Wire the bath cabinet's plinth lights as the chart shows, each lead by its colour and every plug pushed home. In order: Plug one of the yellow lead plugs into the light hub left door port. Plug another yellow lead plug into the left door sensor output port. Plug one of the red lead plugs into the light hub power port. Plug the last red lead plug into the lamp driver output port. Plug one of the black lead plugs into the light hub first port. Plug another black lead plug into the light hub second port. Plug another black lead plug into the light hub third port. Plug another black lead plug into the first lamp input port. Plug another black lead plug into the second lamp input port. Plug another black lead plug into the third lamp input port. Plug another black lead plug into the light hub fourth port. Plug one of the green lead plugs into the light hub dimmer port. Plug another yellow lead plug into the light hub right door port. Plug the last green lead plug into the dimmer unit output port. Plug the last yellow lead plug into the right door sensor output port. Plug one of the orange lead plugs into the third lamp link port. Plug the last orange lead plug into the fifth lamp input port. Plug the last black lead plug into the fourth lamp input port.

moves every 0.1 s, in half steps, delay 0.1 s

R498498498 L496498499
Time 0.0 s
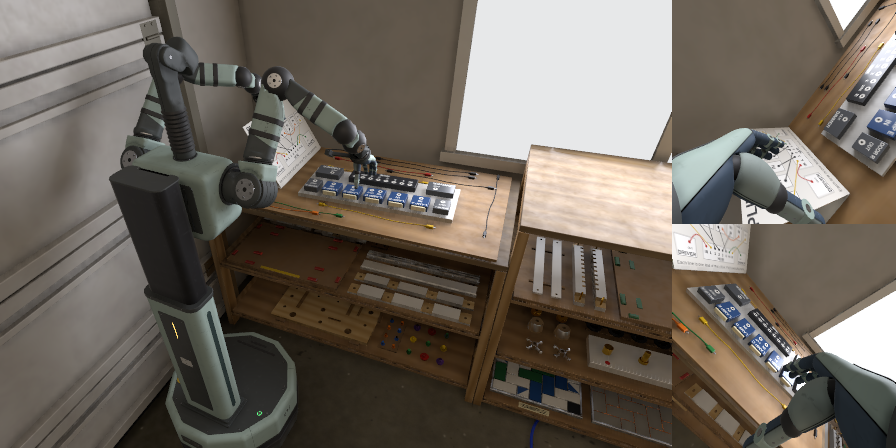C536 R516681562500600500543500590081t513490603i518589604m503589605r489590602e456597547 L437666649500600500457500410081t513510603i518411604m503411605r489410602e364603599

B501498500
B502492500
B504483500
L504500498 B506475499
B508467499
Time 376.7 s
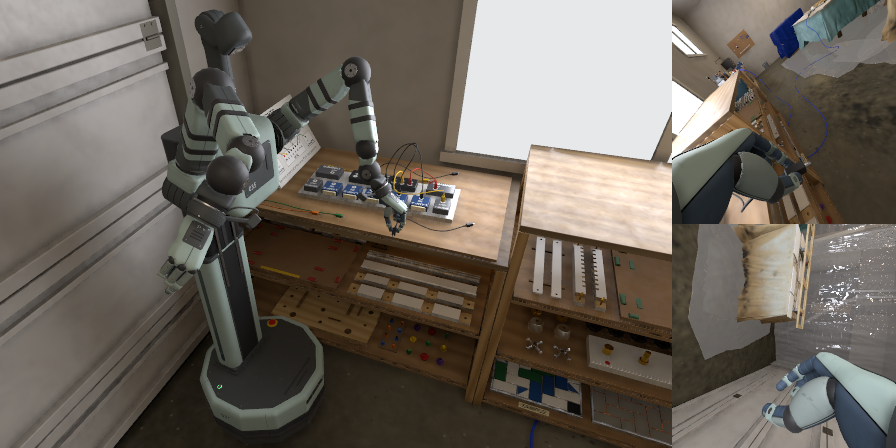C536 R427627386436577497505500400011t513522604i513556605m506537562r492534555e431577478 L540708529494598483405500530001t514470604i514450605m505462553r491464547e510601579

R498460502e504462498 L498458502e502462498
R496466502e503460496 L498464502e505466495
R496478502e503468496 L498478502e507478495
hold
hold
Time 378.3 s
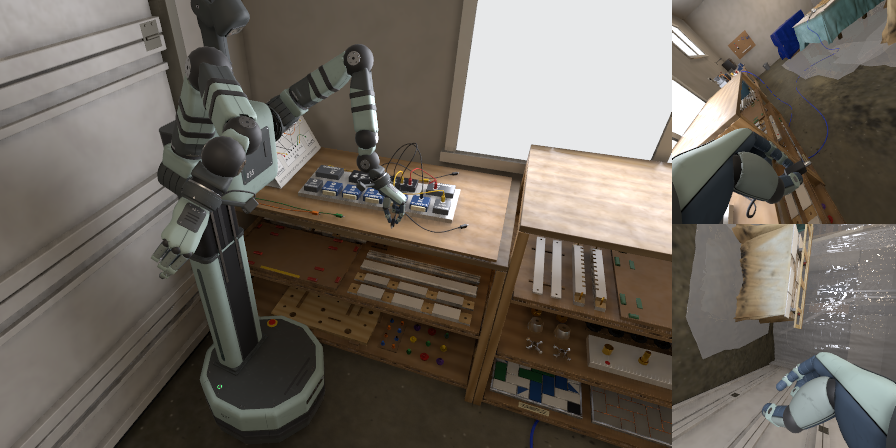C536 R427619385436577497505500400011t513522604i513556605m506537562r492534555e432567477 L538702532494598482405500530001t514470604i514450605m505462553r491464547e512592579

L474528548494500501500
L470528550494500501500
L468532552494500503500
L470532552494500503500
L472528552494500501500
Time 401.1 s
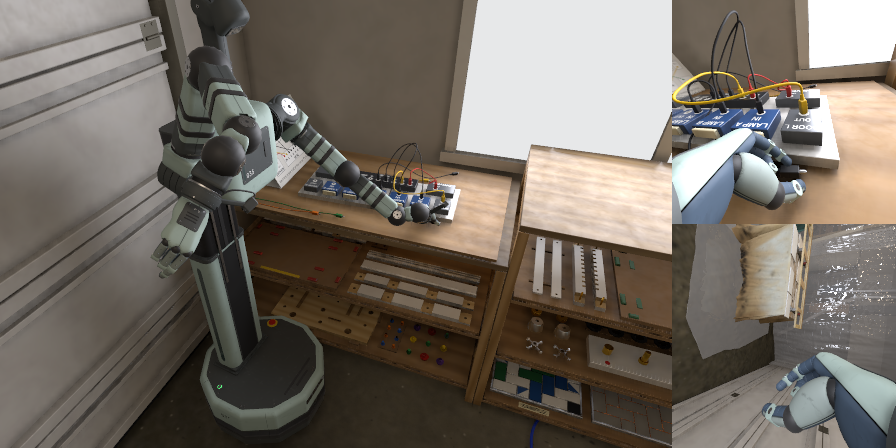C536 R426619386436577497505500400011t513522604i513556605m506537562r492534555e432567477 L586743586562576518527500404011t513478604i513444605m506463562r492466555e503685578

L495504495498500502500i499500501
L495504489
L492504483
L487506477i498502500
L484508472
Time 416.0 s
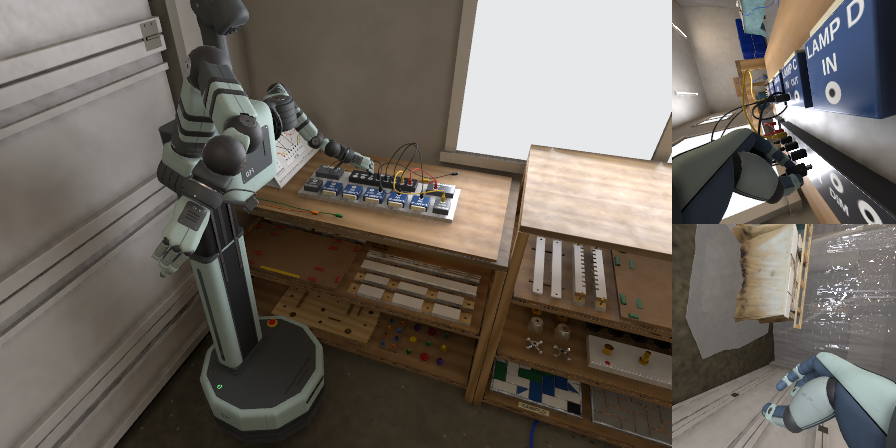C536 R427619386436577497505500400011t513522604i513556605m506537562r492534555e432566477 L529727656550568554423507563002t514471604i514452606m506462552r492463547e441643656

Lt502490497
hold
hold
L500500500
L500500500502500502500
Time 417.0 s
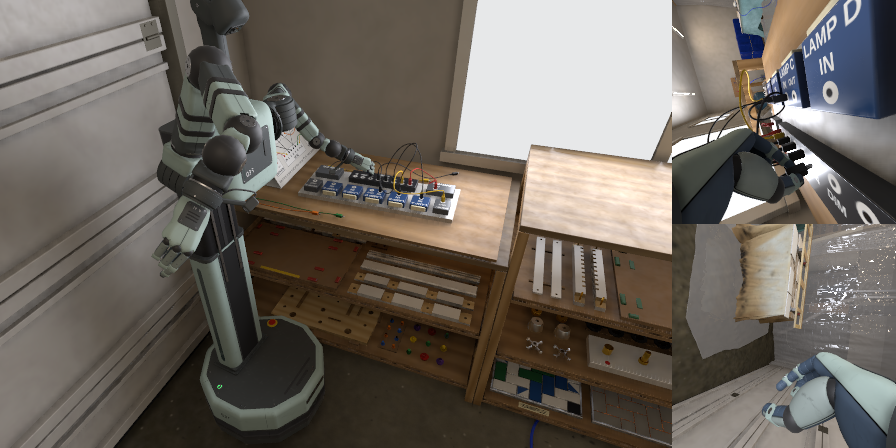C536 R427619386436577497505500400011t513522604i513556605m506537562r492534555e432566477 L530728657549568554423505563002t514472604i514452606m506462552r492463547e442643656

L498506500
L496506501
Lt503488496i501511495
L496504501t503486495i501513494
Lt504484494i502515494
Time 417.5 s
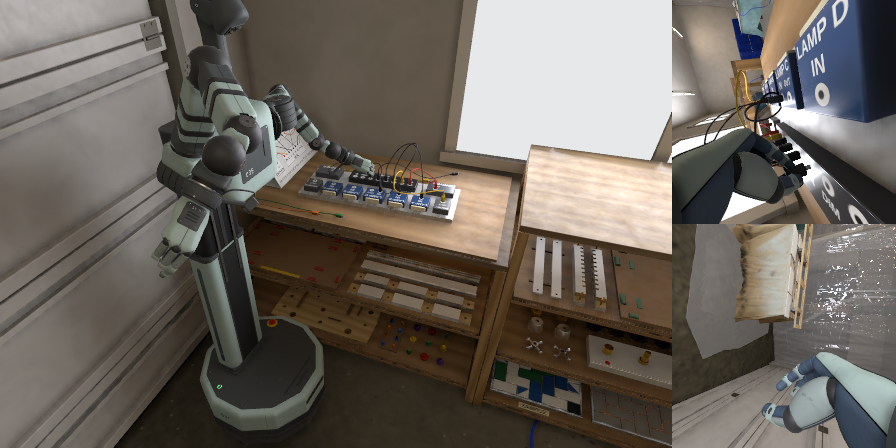C536 R427619386436577497505500400011t513522604i513556605m506537562r492534555e432566477 L530730656549568554423505563002t514471604i514452605m506462552r492463547e442644656

Lt504482493i503516493
Lt504480492i503518492
Lt505471486i505528485m500500501
Lt506468482i506532480
Lt506468482i505533479
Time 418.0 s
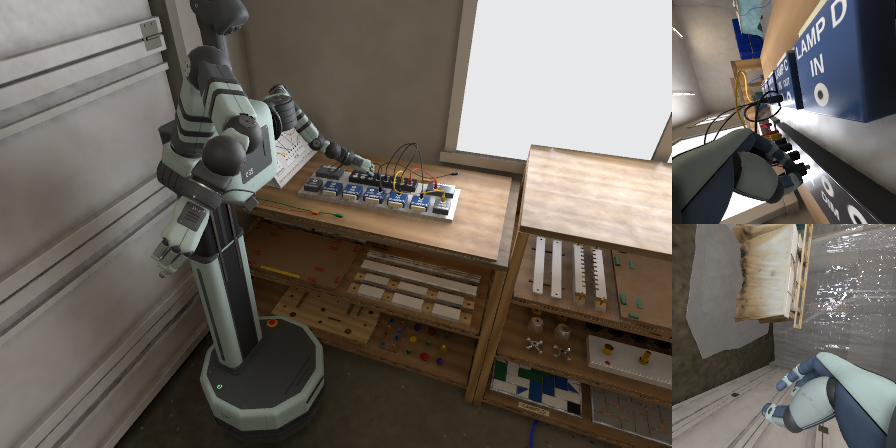C536 R427619386436577497505500400011t513522604i513556605m506537562r492534555e432566477 L530730656549568554423505563000t514470604i516452605m506462552r492463547e442644656

hold
Li507532480
L498502500
L498504500
L496506499
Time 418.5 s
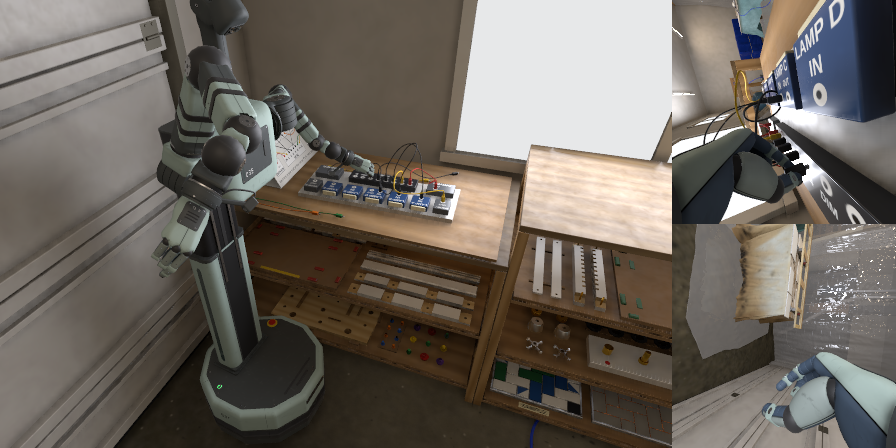C536 R427619386436577497505500400011t513522604i513556605m506537562r492534555e432566477 L529730657549568554423505563000t514470604i513452605m506462553r492463547e442645656

hold
L496508501
hold
L496508501
hold
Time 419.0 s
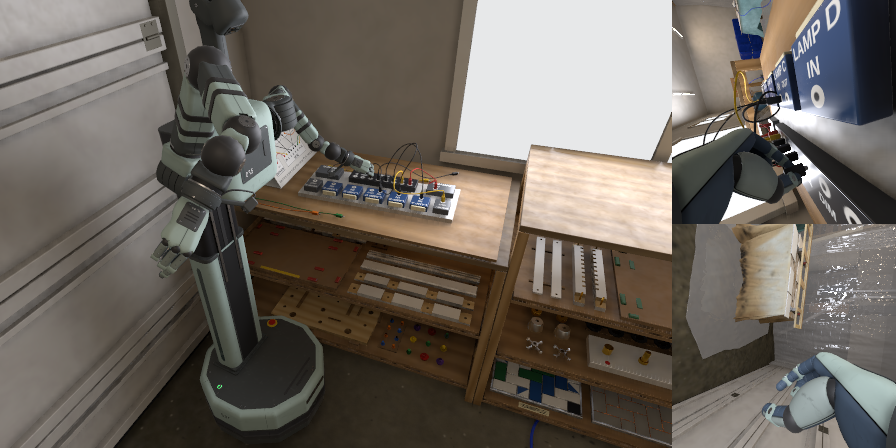C536 R426619386436577497505500400011t513522604i513556605m506537562r492534555e432566477 L529730656549568554423505563000t513470604i513452605m506462553r492463547e442645656

hold
hold
L494508503
L494510503
L494512503e508500501
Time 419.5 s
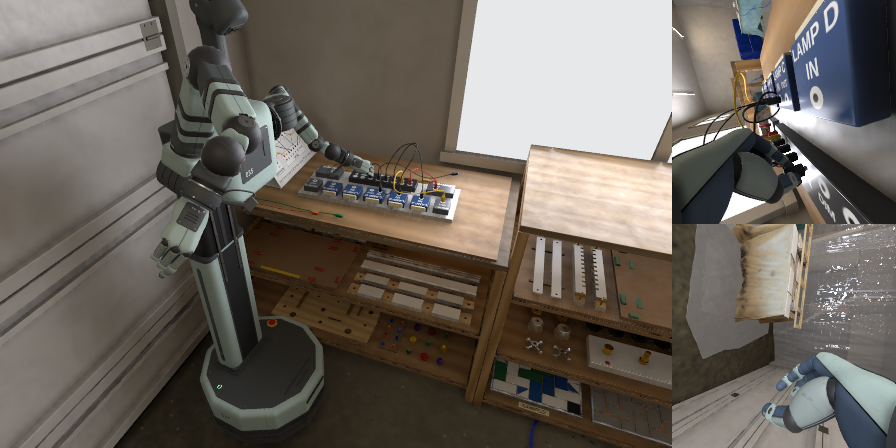C536 R426619386436577497505500400011t513522604i513556605m506537562r492534555e432566477 L529731656550568554423505563000t513469604i513452605m506462553r492463547e442645656

hold
L495512505e519496504
L494510503
L492512503
L492510503
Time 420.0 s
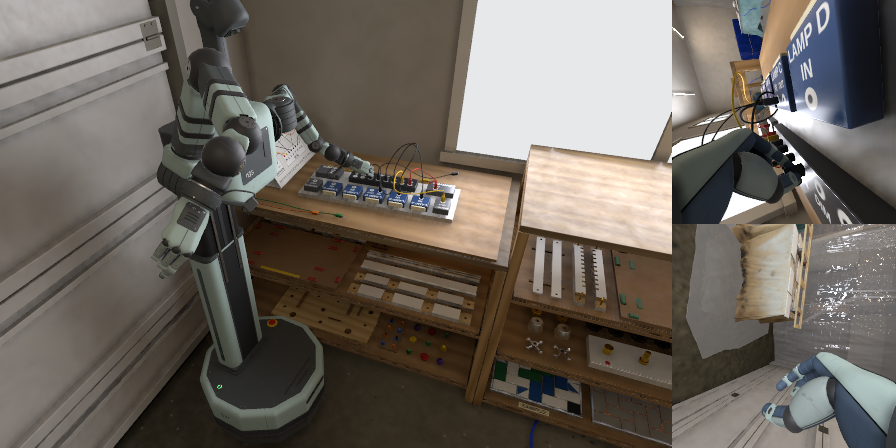C536 R427619386436577497505500400011t513522604i513556605m506537562r492534555e432568477 L529732656550568554423506563000t513469604i513452605m506462553r492463547e445644656

hold
L492510503
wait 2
L494506503
L496502502
L498498502
L500496500
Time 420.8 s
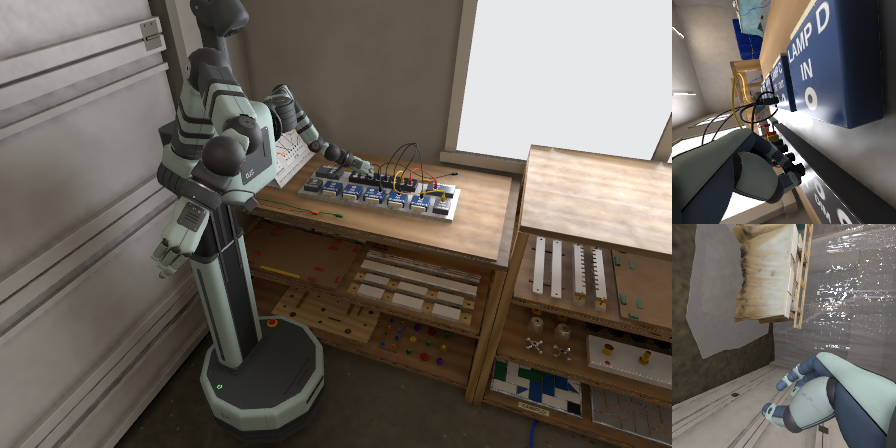C536 R427619386436577497505500400011t513522604i513556605m506537562r492534555e432567477 L529732656550568554423505563000t513469604i513452605m506462553r492463547e445644656

hold
Lt506471485i507530482m500500499
Lt505478490i505524488r500500499
Lt504486495i503516494
Lt503488496i502514495
Lt501495499i501505499r500500501
Lt499499500i499500500r500500501
Lt500500499
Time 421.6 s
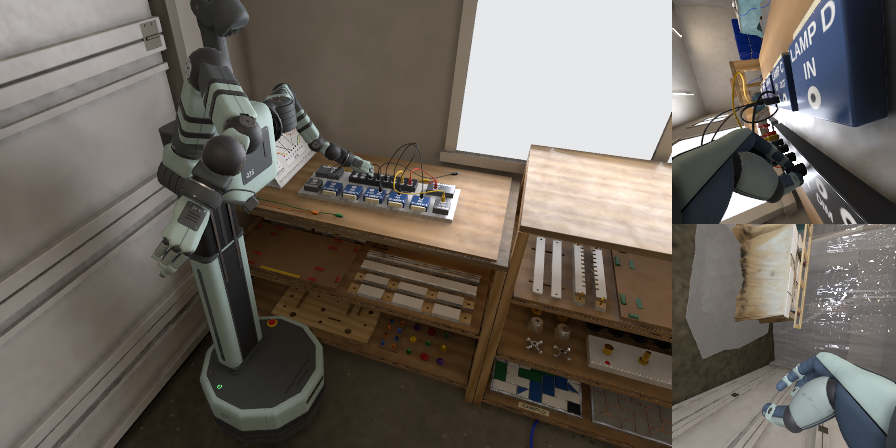C536 R427619386436577497505500400011t513522604i513556605m506537562r492534555e432567477 L529731656549568554423505563002t514471604i513451606m506462552r492463547e446643656

Li500499499
Lt500500499
Lt501502499i500497499
Lt500505500i499494500m500500502r500501502
Lt499505501m500501506r500502505
Lt499503501i500497500m500501504r500502506
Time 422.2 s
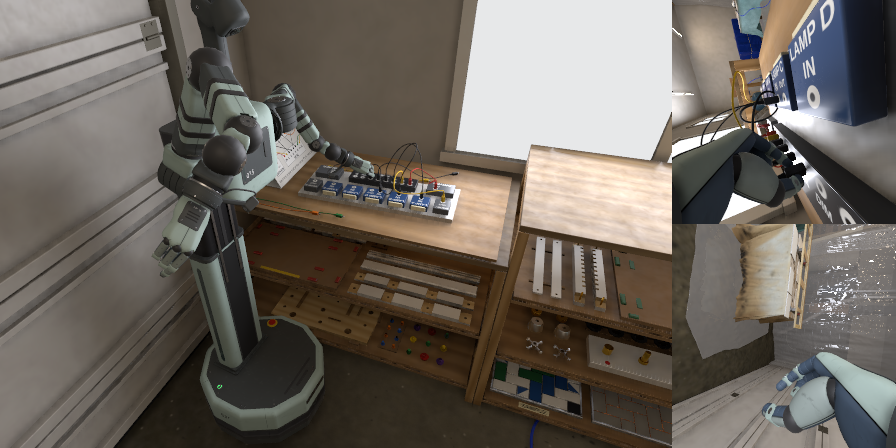C536 R427619386436577497505500400011t513522604i513556605m506537562r492534555e432567477 L529731656549568554423505563007t514474603i513447605m506462552r492464547e446644656

Lt499501501m499501506r500501505
Li500501500r500501504
L498496498m500500504
L494488497m500500502
L489476491m500500502
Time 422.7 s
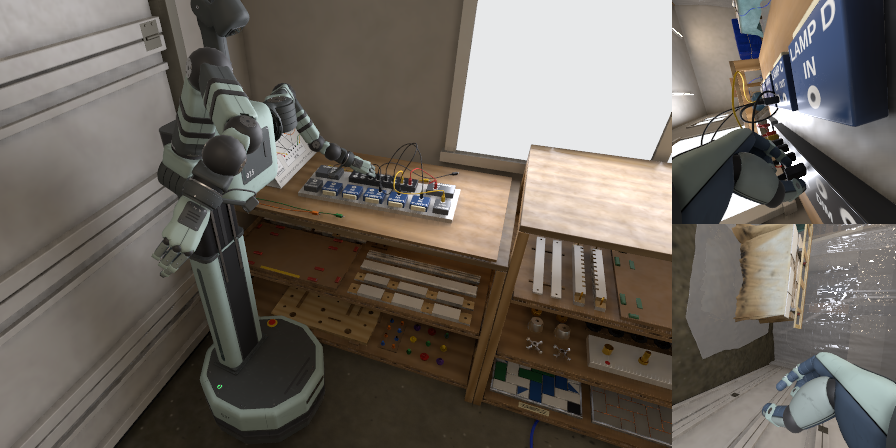C536 R427619386436577497505500400011t513522604i513556605m506537562r492534555e432567477 L529731656549568554423505563010t513477605i513444605m505464560r492466555e446643656

L484466486
L482458482
L481454480
L481456480
L484464484
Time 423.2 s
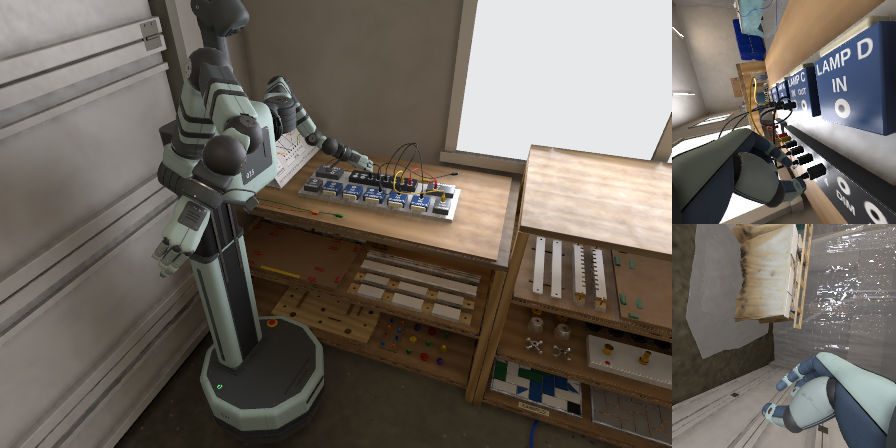C536 R427619386436577497505500400011t513522604i513556605m506537562r492534555e432567477 L526722653549568554423505563010t513477605i513445605m505464562r492466555e441636657

L488472487
L493484493
hold
hold
hold
Le521486503
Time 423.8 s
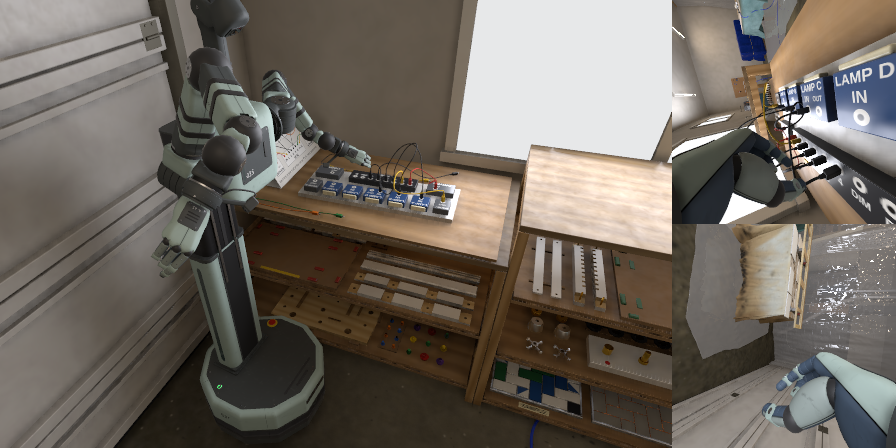C536 R427619386436577497505500400011t513522604i513556605m506537562r492534555e432567477 L524717650549568554423505563010t513477605i513445605m505464562r492466555e438631656

Le545476504
Le557470505
Le559476501
L496500501e556478499
Le556482497
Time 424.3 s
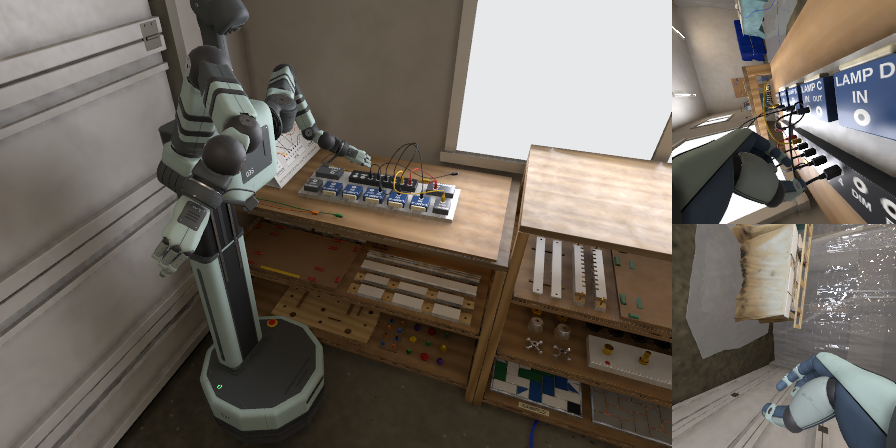C536 R427619386436577497505500400011t513522604i513556605m506537562r492534555e432567477 L524716650549568554423505563010t513477605i513445605m505464562r492466555e449625657

Le556484495
Le554488493
Le549492492
Le545494490
Le543496490
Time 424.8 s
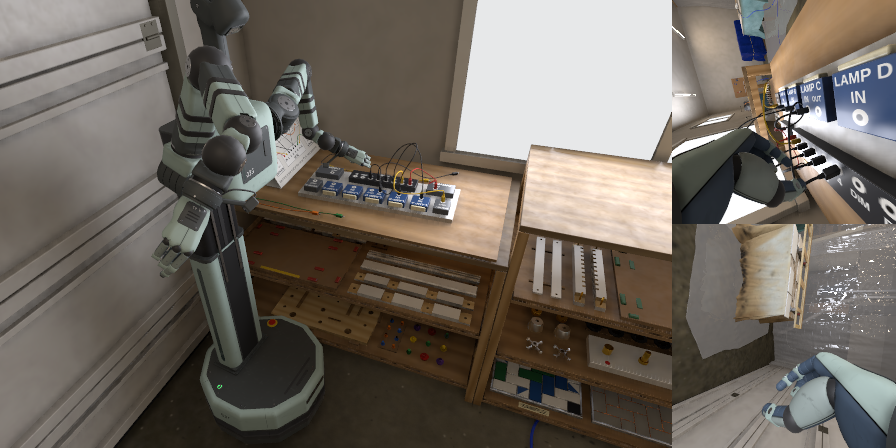C536 R427619386436577497505500400011t513522604i513556605m506537562r492534555e432567477 L523717650549568554423505563010t513477605i513445605m505464562r492466555e463622655

Le539498491
Le537498489
Le535502489
Le531502490
Le529502490
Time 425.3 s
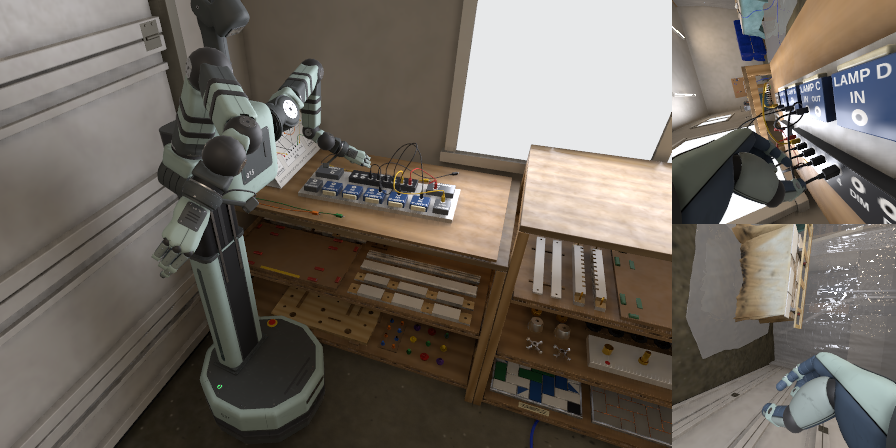C536 R427619386436577497505500400011t513522604i513556605m506537562r492534555e432567477 L523717650549568554423505563010t513477605i513445605m505464562r492466555e474621652

Le527504491
Le523502491
Le523504491
Le523504491
Li500499500e521502491
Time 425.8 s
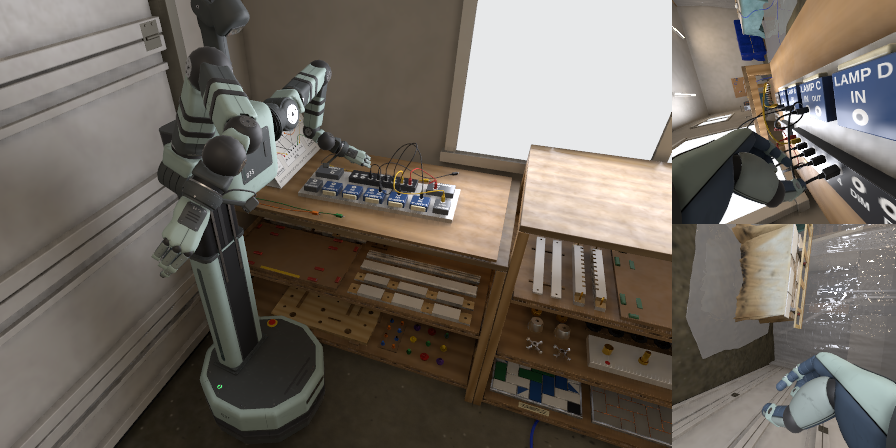C536 R427619386436577497505500400011t513522604i513556605m506537562r492534555e432567477 L523717650549568554423505563010t513477605i513445605m505464562r492466555e482622649

L493488495498498502500
L491474491494496503500
L484460486489492505500
L480448484485490508500e501434480
L480436482483490508500
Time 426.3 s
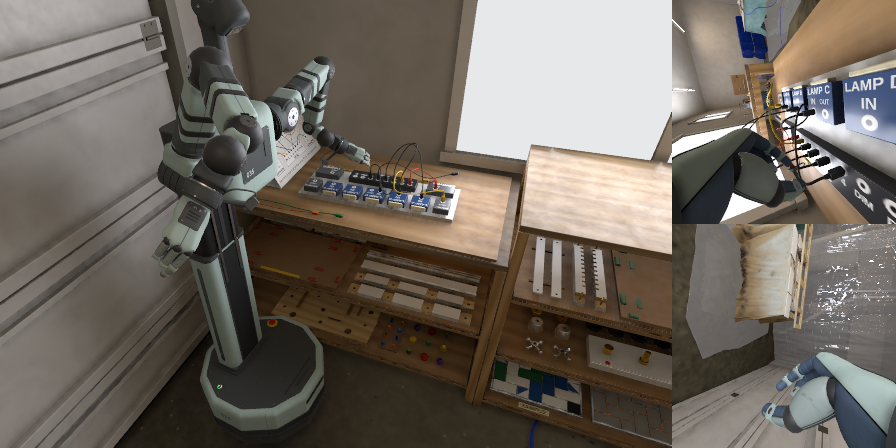C536 R427619386436577497505500400011t513522604i513556605m506537562r492534555e432567477 L522712648545572553421506561011t513477605i513444605m505464562r492466555e483616647

L483426478483490508500
L489424477481488510500e499402448
L493428479479488511500
L499428480479488511500
L503426479479488511500e503414411
